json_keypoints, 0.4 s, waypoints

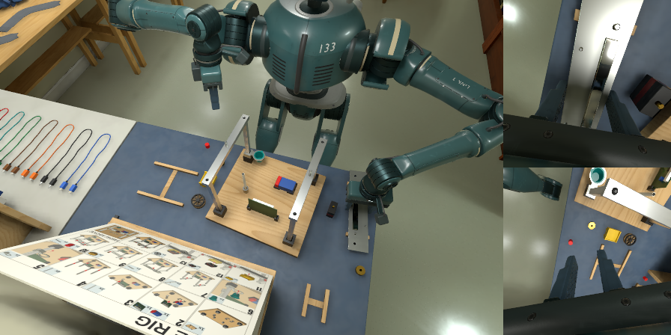R 302 -200 262, 13 -1 -99, 86 49 11, 29. L 385 265 19, 0 0 -100, 13 -99 0, 54. Base. Camera 775 105 805, -47 -22 -86, -32 94 -6
{"right": {"points": [285.9, -199.3, 380.7, 280.7, -212.4, 259.1, 323.1, -188.4, 264.5]}, "left": {"points": [385.5, 265.4, 139.2, 390.2, 228.2, 19.3, 380.4, 302.0, 19.1]}, "base": [0.0, 0.0, 0.000]}

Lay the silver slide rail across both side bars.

{"right": {"points": [285.6, -199.4, 380.7, 280.7, -212.4, 259.0, 323.0, -188.4, 264.6]}, "left": {"points": [384.4, 265.2, 196.0, 392.2, 233.8, 76.1, 377.8, 296.7, 76.0]}, "base": [0.0, 0.3, 0.000]}
